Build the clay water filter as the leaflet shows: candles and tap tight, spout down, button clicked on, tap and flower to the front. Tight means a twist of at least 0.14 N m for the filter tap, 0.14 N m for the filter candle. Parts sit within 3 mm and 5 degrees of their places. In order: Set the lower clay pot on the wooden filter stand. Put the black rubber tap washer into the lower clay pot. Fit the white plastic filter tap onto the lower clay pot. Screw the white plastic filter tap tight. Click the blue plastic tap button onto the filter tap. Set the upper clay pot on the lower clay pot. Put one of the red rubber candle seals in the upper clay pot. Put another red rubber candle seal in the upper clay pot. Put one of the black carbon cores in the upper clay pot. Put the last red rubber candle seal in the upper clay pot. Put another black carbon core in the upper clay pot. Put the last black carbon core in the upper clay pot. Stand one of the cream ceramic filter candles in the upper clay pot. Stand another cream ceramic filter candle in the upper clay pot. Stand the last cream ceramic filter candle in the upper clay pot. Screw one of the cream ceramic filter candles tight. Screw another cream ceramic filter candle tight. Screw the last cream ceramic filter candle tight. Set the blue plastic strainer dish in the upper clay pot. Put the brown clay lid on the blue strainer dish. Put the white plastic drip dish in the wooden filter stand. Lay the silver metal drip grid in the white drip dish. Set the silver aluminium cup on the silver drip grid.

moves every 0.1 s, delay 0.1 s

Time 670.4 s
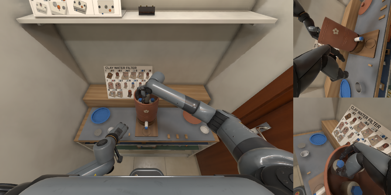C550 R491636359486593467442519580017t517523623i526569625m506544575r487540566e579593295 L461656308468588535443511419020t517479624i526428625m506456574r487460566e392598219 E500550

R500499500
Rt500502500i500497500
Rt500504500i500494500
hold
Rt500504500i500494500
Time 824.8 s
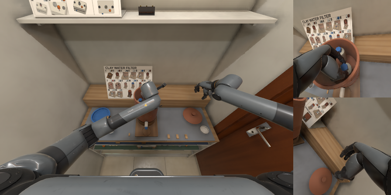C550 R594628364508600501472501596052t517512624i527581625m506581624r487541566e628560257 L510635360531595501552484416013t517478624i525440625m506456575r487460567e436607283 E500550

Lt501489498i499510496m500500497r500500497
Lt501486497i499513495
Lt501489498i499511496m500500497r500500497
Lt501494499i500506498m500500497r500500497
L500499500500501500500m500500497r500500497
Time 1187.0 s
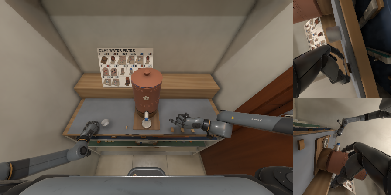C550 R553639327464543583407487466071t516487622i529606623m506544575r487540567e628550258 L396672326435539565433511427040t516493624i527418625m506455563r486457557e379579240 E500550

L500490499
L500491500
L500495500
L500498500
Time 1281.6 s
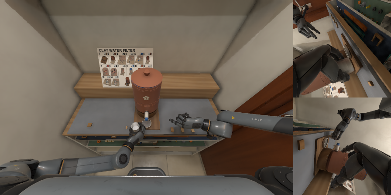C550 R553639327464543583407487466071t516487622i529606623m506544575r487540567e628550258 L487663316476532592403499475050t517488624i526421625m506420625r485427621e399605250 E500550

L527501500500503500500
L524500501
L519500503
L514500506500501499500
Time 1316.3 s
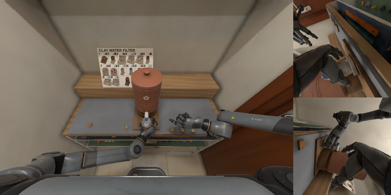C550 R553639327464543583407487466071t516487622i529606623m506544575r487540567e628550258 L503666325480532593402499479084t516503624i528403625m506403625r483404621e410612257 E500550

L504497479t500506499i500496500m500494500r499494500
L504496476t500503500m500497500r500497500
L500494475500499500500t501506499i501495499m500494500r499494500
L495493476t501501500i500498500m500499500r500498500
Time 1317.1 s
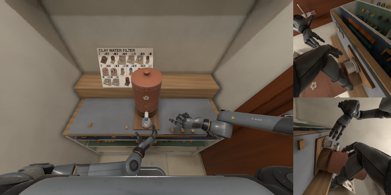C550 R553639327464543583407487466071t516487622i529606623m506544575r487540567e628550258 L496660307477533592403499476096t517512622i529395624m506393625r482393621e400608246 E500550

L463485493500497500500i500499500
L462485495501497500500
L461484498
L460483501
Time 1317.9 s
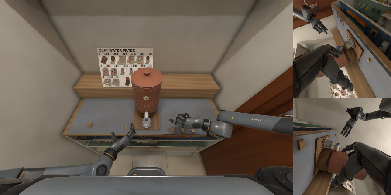C550 R553639327464543583407487466071t516487622i529606623m506544575r487540567e628550258 L462646305473533591404499472096t517513622i529395624m506393625r482393621e378575241 E500550

L475490503501499500500
L485493502
L493497501
hold
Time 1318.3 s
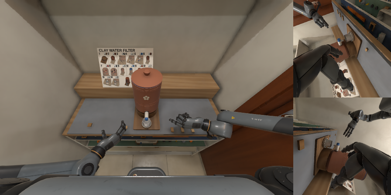C550 R553639327464543583407487466071t516487622i529606623m506544575r487540567e628550258 L452642305472532591404499471096t517513622i529395624m506393625r482393621e375566240 E500550

L500500500
hold
hold
hold
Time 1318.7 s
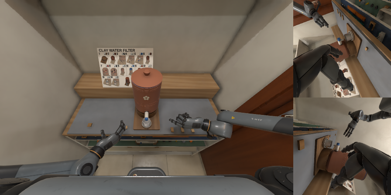C550 R553639327464543583407487466071t516487622i529606623m506544575r487540567e628550258 L452642305472532591404499471096t517513622i529395624m506393625r482393621e375566240 E500550

hold
hold
hold
hold
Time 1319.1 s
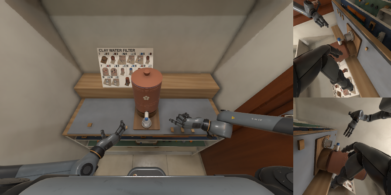C550 R553639327464543583407487466071t516487622i529606623m506544575r487540567e628550258 L452642305472532590404499471096t517513622i529395624m506393625r482393621e375566240 E500550

hold
hold
hold
hold
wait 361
done
